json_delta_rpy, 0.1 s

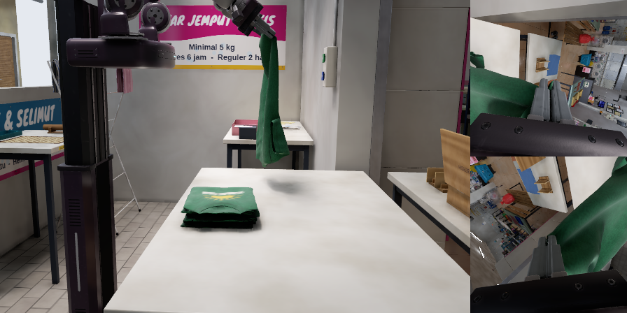R 480 -23 534, 76 31 -58, -63 14 -76, 3. L 483 259 542, 81 13 -57, 58 -7 81, 6. Base. Camera 472 -1478 400, -7 98 -18, 100 7 1

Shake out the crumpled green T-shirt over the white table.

{"right": {"position": {"x": 0.9, "y": -3.0, "z": 0.2}, "grip": 0.00}, "left": {"position": {"x": -0.1, "y": 2.5, "z": 0.1}, "grip": 0.04}}
